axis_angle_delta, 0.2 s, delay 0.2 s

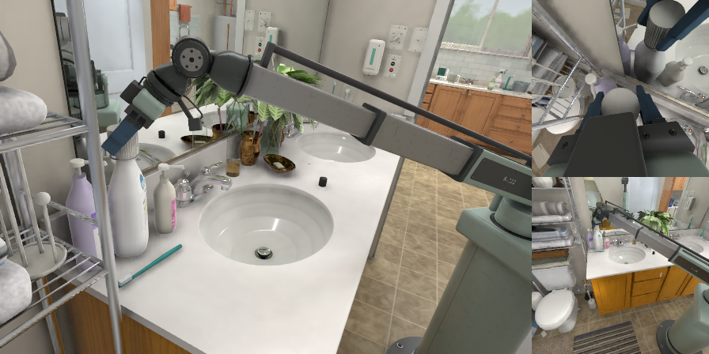R 1184 -124 246, 64 -10 -76, -16 -99 0, 55. Camera 1122 523 480, -33 -84 -43, -94 32 11

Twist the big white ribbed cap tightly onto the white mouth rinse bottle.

position: -0.3 -0.5 -0.8; rotation: 0.01 0.01 -1.00 33.7; gripper: 4.5
